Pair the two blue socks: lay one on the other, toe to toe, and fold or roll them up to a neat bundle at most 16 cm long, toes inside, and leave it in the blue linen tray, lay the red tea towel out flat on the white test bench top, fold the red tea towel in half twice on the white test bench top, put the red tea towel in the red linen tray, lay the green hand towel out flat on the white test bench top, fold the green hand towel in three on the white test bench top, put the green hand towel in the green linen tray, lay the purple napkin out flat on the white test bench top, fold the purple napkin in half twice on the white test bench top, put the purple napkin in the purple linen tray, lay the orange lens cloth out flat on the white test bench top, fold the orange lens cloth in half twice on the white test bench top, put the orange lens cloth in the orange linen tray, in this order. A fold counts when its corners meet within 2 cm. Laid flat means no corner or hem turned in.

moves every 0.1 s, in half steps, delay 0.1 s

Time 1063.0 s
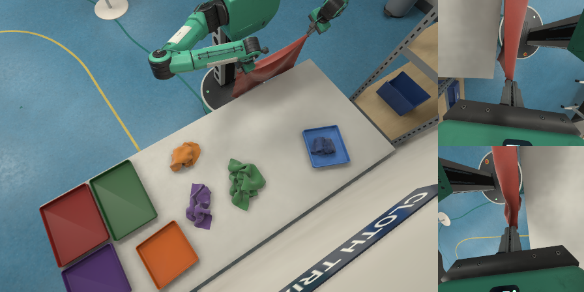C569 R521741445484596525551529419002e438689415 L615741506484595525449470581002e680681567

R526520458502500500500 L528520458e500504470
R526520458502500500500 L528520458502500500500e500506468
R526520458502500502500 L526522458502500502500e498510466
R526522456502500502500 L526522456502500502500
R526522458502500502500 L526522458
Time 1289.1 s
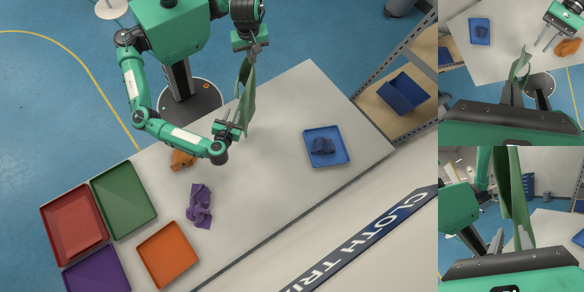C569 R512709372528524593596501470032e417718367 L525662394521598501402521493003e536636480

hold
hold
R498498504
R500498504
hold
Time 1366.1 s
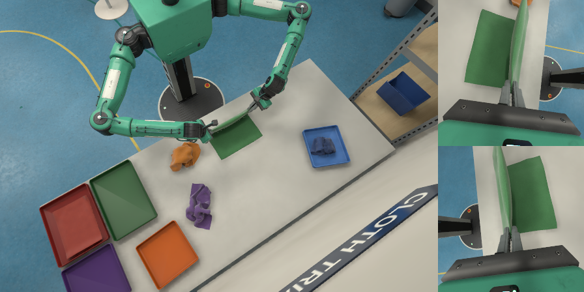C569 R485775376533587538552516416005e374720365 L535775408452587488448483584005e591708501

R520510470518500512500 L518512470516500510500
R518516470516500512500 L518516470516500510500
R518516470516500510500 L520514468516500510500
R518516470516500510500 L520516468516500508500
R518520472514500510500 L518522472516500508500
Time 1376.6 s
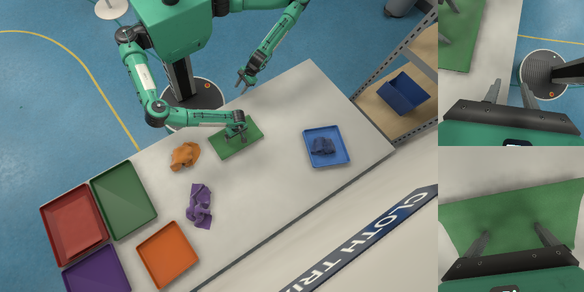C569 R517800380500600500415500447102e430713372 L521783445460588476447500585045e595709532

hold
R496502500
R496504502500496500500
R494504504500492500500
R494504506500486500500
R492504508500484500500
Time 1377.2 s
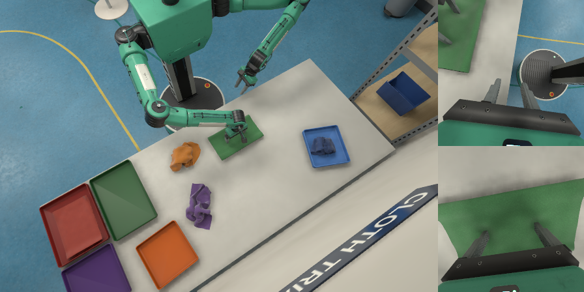C569 R517801381500600500417500445102e429713372 L522783445460588476447500585045e595709532

R490504510500482500500
R490502512500480500500
R490502512500478500500
R488504514500478500500
R488504514500476500500
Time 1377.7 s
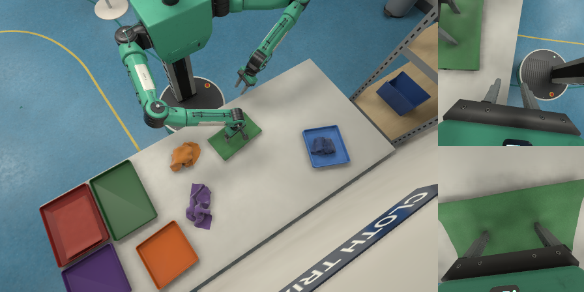C569 R515801383501600500427500432102e428713371 L522783445460588476447500585045e595709532

R488502514500474500500
R488502514500474502500
R488504516502474502500
R488504516502472500500
R486502516500472500500
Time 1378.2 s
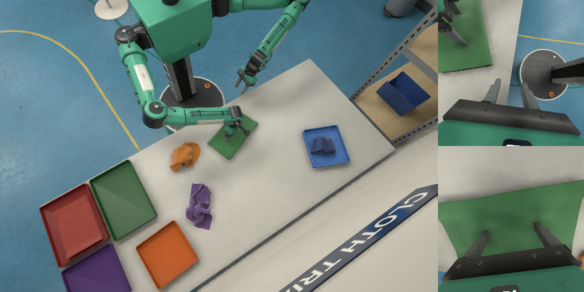C569 R513801386500600500446500416102e426714370 L522783445460588476447500585045e595709532

R486502518500470500500
R488504516500470500500
R488504516500470500500
R486502516500470502500
R486502518502470502500
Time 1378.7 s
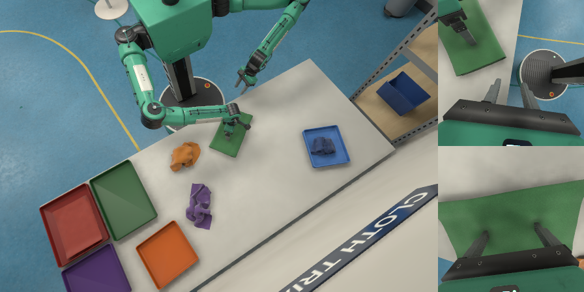C569 R511801390501600499470499405102e425713370 L521783445460588476447500585045e595709532

R486504518502470500500
R486504516500470500500
R486502516500470500500
R488502518500470500500
R488504518500470500500
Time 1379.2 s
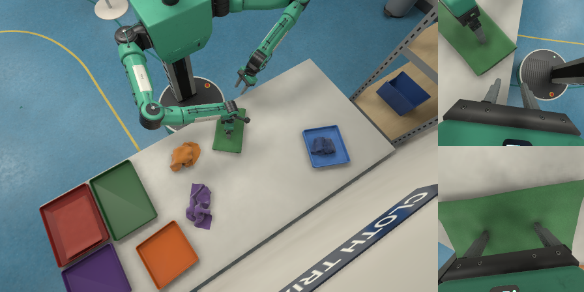C569 R508801393500600500493500400102e424713369 L521783445460588476447500585045e595709532

R488504516500470502500
R488502516500472502500
R488502516502472500500
R488504516502472500500
R488504514500474500500
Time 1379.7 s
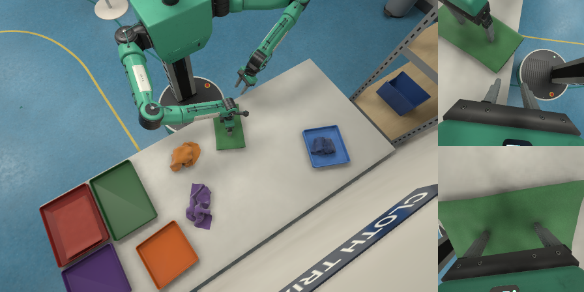C569 R506801397500600500521500402102e423714369 L522783445460588476447500585045e595709532

R488502514500476500500
R488502514500476500500
R488504512500478500500
R490504510500480500500
R490502510500480500500
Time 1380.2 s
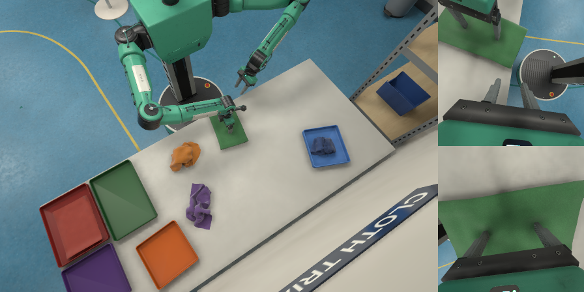C569 R504801400501600500541499409102e422713369 L522783445460588476447500585045e595709532

R490502510500482500500
R490504510500484500500
R492504508500488502500
hold
hold
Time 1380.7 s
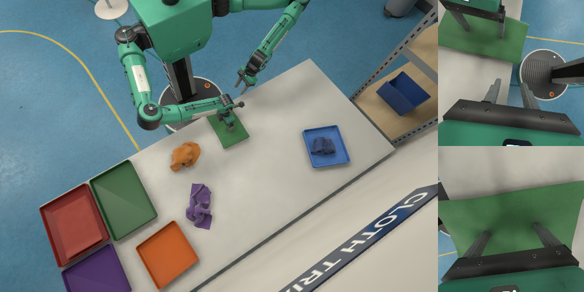C569 R503801402500600499552499415102e422713369 L521783445460588476447500585045e595709532

hold
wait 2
R496502502502496500500
R496502504502494500500
R496504504500492500500
R496504502500492500500
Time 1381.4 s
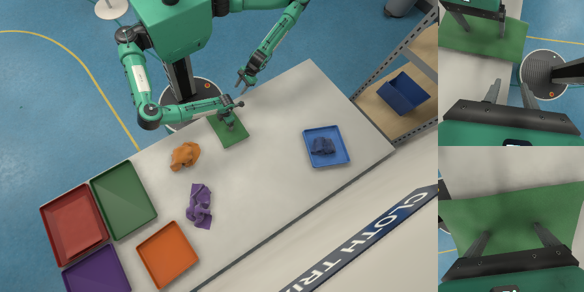C569 R503801402500600500555500416102e422713369 L521783445460588476447500585045e595709532

R496502502500490500500
R496502502500490500500
R496504502
hold
R496502502
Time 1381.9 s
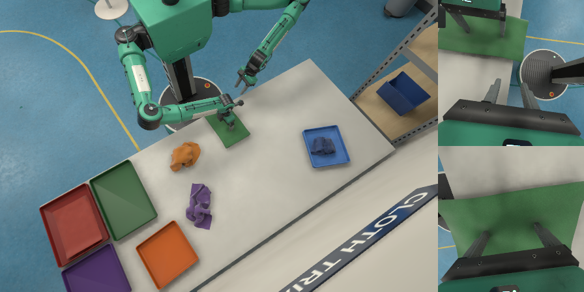C569 R503801402500600500560500420102e422713369 L522783445460588476447500585045e595709532

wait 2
R492490502500498500497 L488502502498500498500
R486476502500500498490 L478506504
R478464502502502496500 L466510506496500498500
R468458504504504494493 L456514506496500498500
R456468510506504490500 L454518508496500498500
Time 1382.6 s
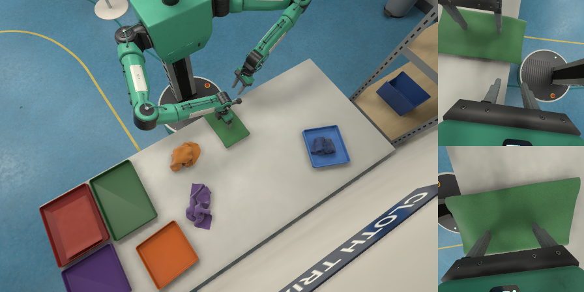C569 R498794403502600501559499419085e416710367 L515785446461588473447502585045e595711528

R446482518508504484492 L456522508496500498500
R442486520510504482500 L458526506496500498500
R442486520510504484492 L460528506496500498500
R442486520510504484500e416502492 L466532506496500496500e496524466
R442488522510504482491 L470534508494500494500e496530472
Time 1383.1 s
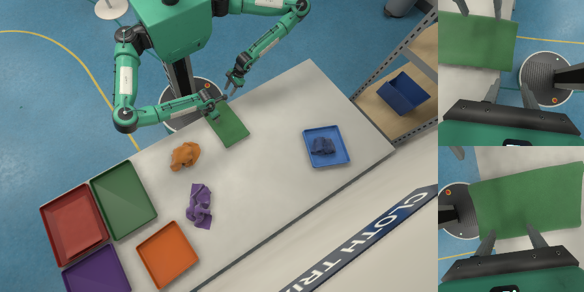C569 R484790408517598508555497417069e394710363 L505793448463588470447507585045e594717520

R442490522510502482500 L478540508488500492500e496538486
R442494524508502484495 L486542508484500490500
R446500528508502484500 L490542508484500490500
R448506534508500484494 L492540508484500490505
R450512536508500482500 L494530506482500488500
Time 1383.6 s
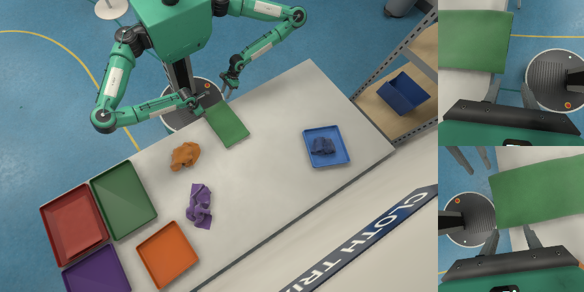C569 R469789414533593515553495415049e371715365 L501804449470586459449522583050e592729519

R452516536506500482500 L494520504480500488500
R458526532502498484500 L496512504478500488500
R468534526496498486500 L498510504478500486500
R482546522490500488500 L498508502478500486500
R490554518484500488503 L498506502478500486505
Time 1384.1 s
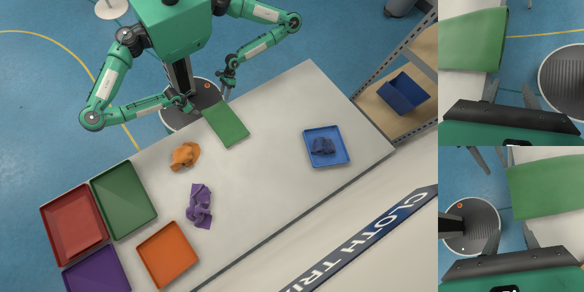C569 R460796421545588516553488416049e358722369 L500808450479581445452541578050e591738523

R494554514480500488500 L498506502478498486500
R496544510478500486497e494552514 L498506502478498488500
R496530506476500484500 L498504502478500488500e490528512
R498518504472500482500 L498504502478500486500
R498512504470500482500 L498502500478500486500
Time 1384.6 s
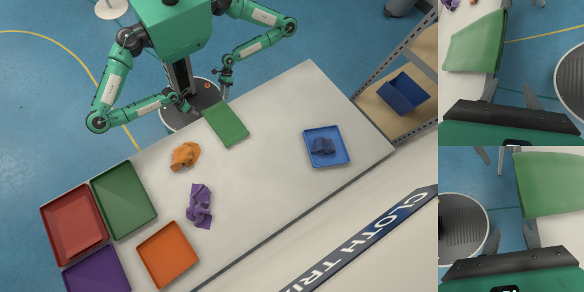C569 R459808424556583499550466420049e355737373 L500810450489570429458561567055e588747527

R500508504472500482504 L498500500478500486505
R500508504472500482500 L498498500478500486500
R500508504470500482500 L498496498478500486500
R500506502470500482500 L500494496478500486500
R500502502472500482505e492534522 L498492496478500488500
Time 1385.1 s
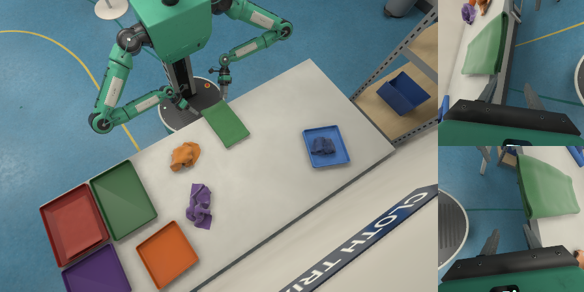C569 R459810425570568477541436435053e350752381 L500809449497554416468580552060e584756531

R502496502472500482500e496530520 L498492498478500488500
R504494500472500482503e498530520 L500494498478500486503
R504492498470500482500e498530518 L500494496478500486500
R504490498470500480500e498528518 L498494496478500486505
R504490498472500480500e500526518 L498492498478500488500
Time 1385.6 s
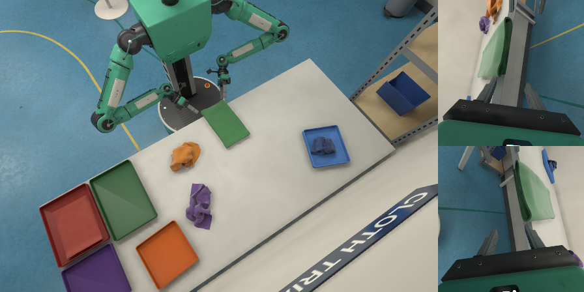C569 R460809425579550463530417453061e350758385 L500808448502538407478591536065e581760533

R504490500472502482505e502524516 L498492496480500488507
R504490500472500482500e506524516 L498490484486500490500
R508490498474500484508 L496490472492500494500
R524488490482500488500 L496490460496500498500e496506464
R544486484 L498490454e498502460
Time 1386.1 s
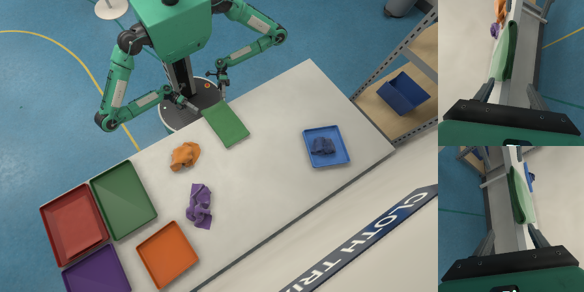C569 R463807423585525453515404476074e351765389 L499805442505524403486596524072e579765528

R556488476 L502494452e498500462
R554492472 L502496456500500500505e496500466
R544494476 L500496464
R530498486 L500496474
R516498492498500500500 L500498488500500500497
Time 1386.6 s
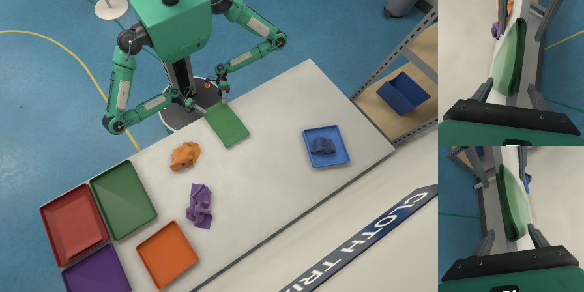C569 R475805417585524453514404476074e360766386 L500805432505524403485596523077e578765521

hold
hold
hold
hold
L500498500
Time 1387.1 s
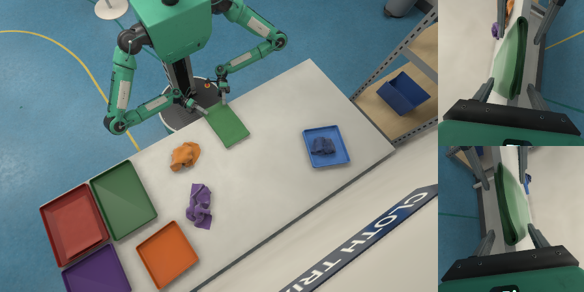C569 R476805417585524453514404477074e361766385 L500805431505524403485596523074e578765520

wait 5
R500500502 L500500502
hold
R500498502
R500498502
hold
R500498502500500500493 L500498502500500500493
R500494500 L500496502
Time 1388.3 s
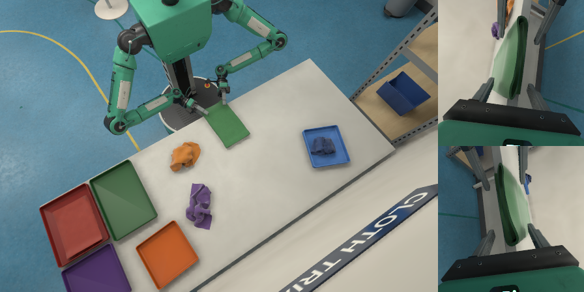C569 R476805417585524453514404477074e361767385 L500805431505524403485596523074e578765520

R498490500500500500493 L500494502500500500493
R496490502 L498494504
R494492508500500500493 L496492508500500500492
R494492512 L494492512
R492492514500500500490 L492492514500500498490
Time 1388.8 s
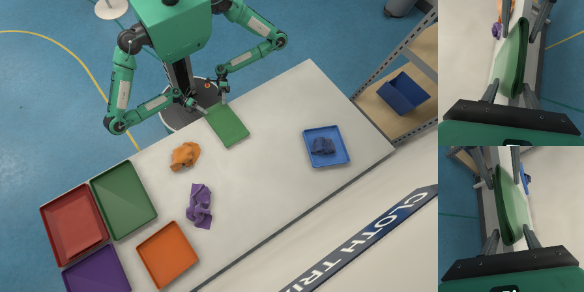C569 R476803417585524453515404477053e361766385 L500804431505525403485596524052e578764521

R492492512 L492492512
R492492510500500500491 L492490510500500500490
R496492508 L494492508500500500491
R498492506500500500490 L498494506500500500490
L500494502
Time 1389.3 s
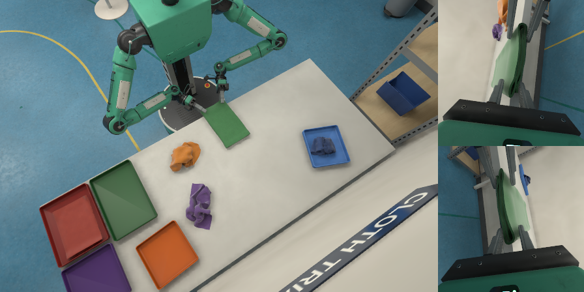C569 R474802420585524453515404477034e360767386 L498802434505525403486596524033e578765522

R500496500500500500490 L500496500498500500490
R500500498500500500490 L500500498
R500502498500500500497 L500502498500500500497
Re506498496 L500502500
R500500500
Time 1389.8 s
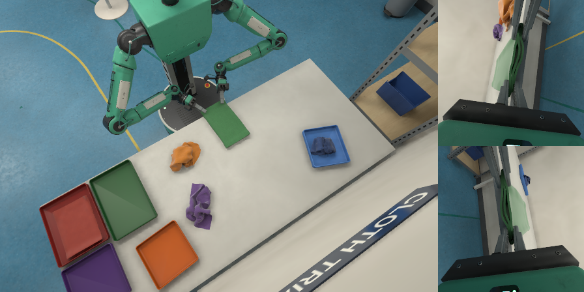C569 R474801420585525453515404477012e360767386 L498801434505524403486596523011e578765522

hold
R500500500500500500494 L500498500500500500495
R498500500500500500494 L500498500500500500495
R498500502 L498500502
L498498502
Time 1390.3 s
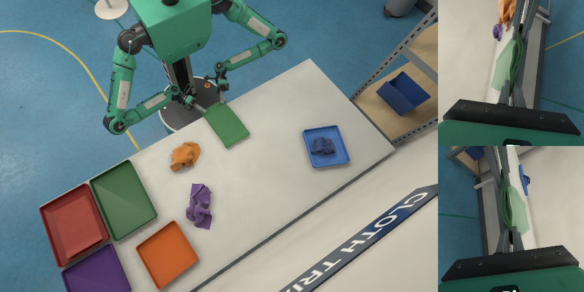C569 R475801420585524453515404477008e361766385 L498801434505524403486596523008e578765522

R498498500
hold
R498498500 L498496502
hold
hold
R500498502
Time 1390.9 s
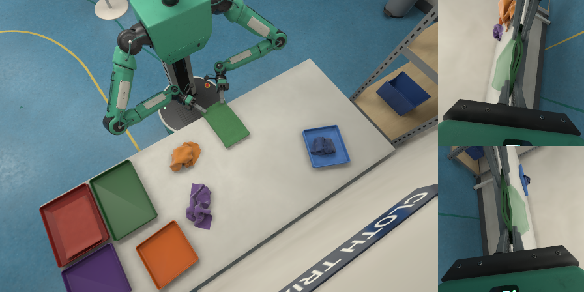C569 R475801420585525453515404477008e360766385 L498801434505524403486596524008e578765522

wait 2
R502494494506500502500 L504494494506500504500e506486490
R508490488512500506500 L510490486512500508500e512476486
R514484478518502512500 L516484478518500512500e518466482
R516478472524502516500 L518480474524500514500e522458478
R522472464526500516500 L524472464526498516500e524448474
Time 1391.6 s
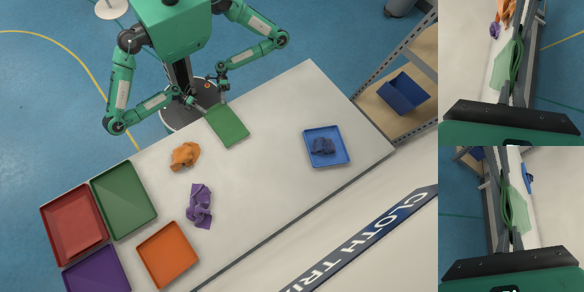C569 R476800418583533456520407469008e361763383 L499800432503533406480593532008e580761520

R520476466528500518500 L520476466528498518500e522444472
R514472476528500518500 L514472476528500518500
R510468482528500518500 L510468484528500516500
R508466484528500518500 L510468486528500516500
R508466486528500518500 L510466486528500518500
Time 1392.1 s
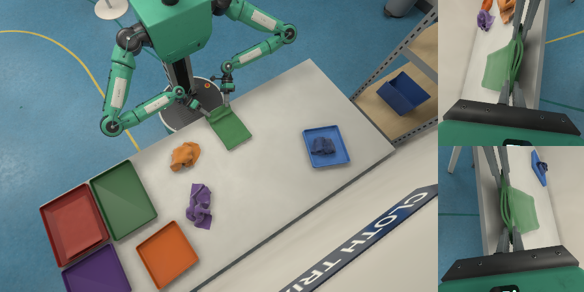C569 R481792409575557468535424445008e365745373 L504792424496557418466576555008e587743512

R508466486528500518500 L510466486530500518500
R508468486530500518500e514430474 L508466486530500518500
R508466486530500518500 L506464486528500518500
R506462490528500518500 L506462488528500518500e510428480
R504456494528500518500 L504456492528500516500
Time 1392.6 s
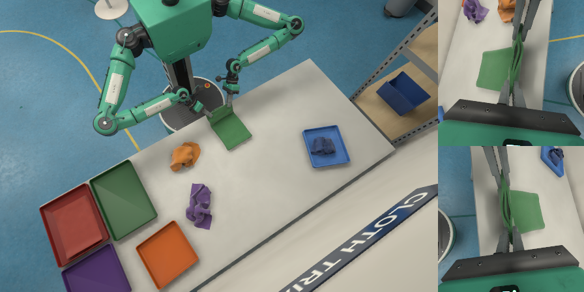C569 R483784405566573484544445429008e368731368 L507784420486573434456556571008e590730507

R502450498526500516500 L502450496528500516500
R498446502526500516500 L498444502526500516500
R496440506526500516500 L498438504526500516500
R496436506524500516500 L498438508526500516500
R496436508524500516500 L496438508526500516500
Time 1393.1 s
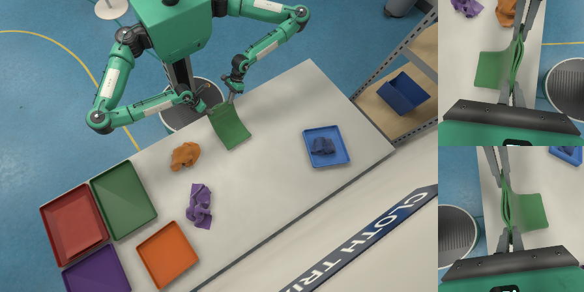C569 R484769404553585504551472418008e370714365 L508769418473585454449528582007e592711504

R494438510524500514500 L494440512524500514500
R492438514522500512500e506466498 L492440514520500514500e496484496
R488440520516500510500 L486440520516500512500e498470500
R484442524512500510500 L484442524514500508500
R482442528512500508500 L484442528512502506500
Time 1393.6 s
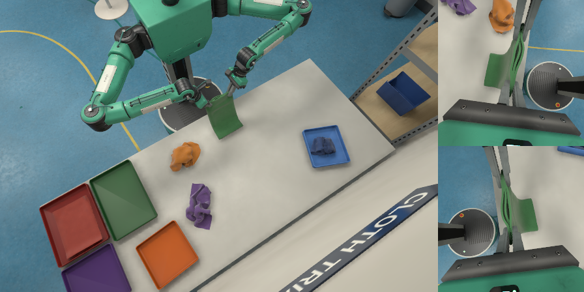C569 R482754407544588519553492415008e371706365 L506754421464588469447508584007e591704504

R484442528512500506500 L484442528512500508500
R484444528512500508500e504472502 L484444528512500508500
R484444528510500508500e504470502 L484444528512500506500
R482446530510500506500e502476502 L480446530510500506500
R478450534510500506500e500480502 L478448534510500506500
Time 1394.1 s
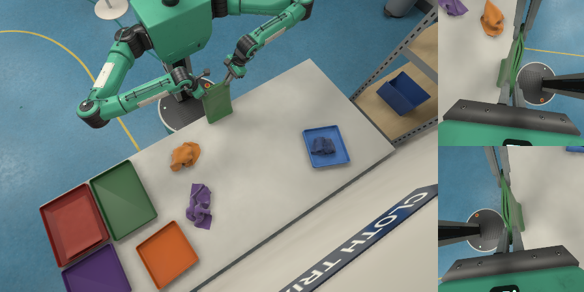C569 R478739414538588527553504415008e371699365 L502739428458588478447496585007e591697505

R476450536508500506500e498480502 L476450536508500506500
R474454536508498506500e498482504 L476454536508500506500
R480462532506498504500e498484502 L480462532506502504500
R486474524506500502500 L486474524506502502500
R492486512 L492486514504500502500
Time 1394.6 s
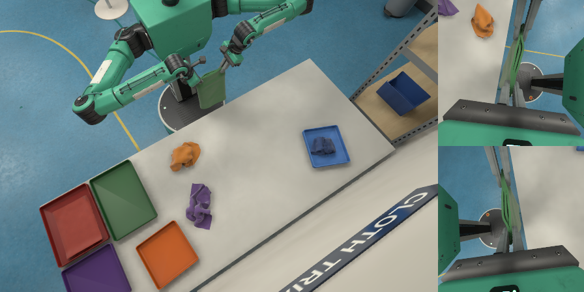C569 R472726423534588534553512416008e370693366 L496726437454588484448488584007e590690506

hold
hold
R498498502
hold
R498498502
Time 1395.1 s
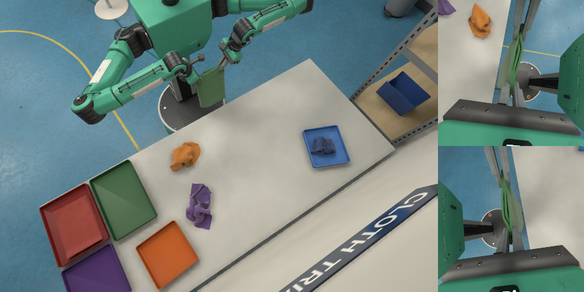C569 R472725424534587535553513416008e370693366 L495725438454587485448486584007e590690506

hold
hold
hold
B500498500
B500493500
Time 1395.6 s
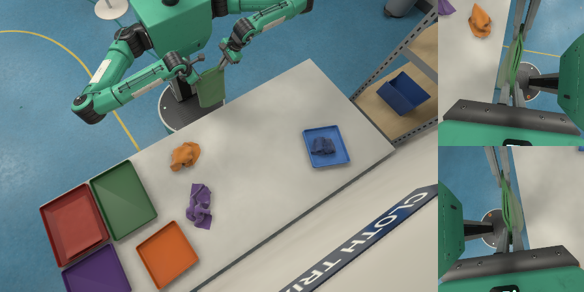C569 R472725424534587535553513416008e370693366 L495725438454587485448486584007e590690506

B500486500
B500479500
B500473500
B500466500
B500460500
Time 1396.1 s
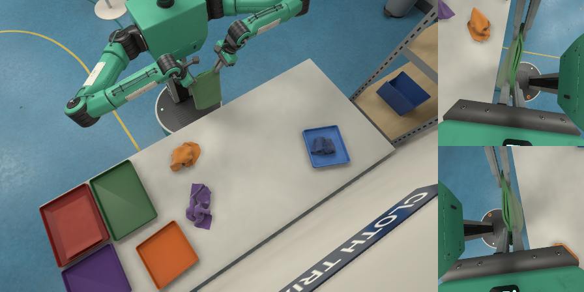C569 R463725418534587535553513416008e359693360 L487725433454587485448487584007e580690499

B500455500
B500449500
B500444500
B500440500
B500436500
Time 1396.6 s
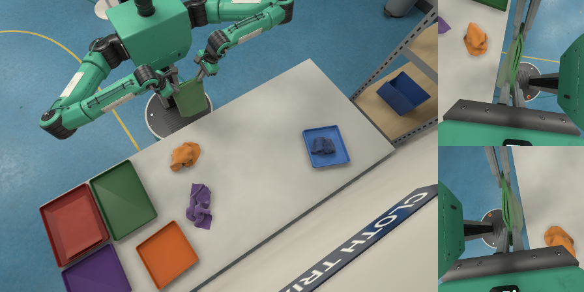C569 R444725406534587535553513416008e342693348 L467725420454587485448487584007e562690488

B500432500
B500430500
B500428500
B501427500
B501426500
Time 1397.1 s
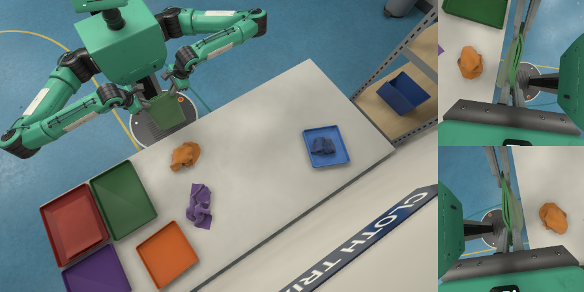C569 R409725384534587535553513416008e304693324 L433725399454587485448487584007e524690465

B500426500
B500427500
B500428500
B500430500
B500433501
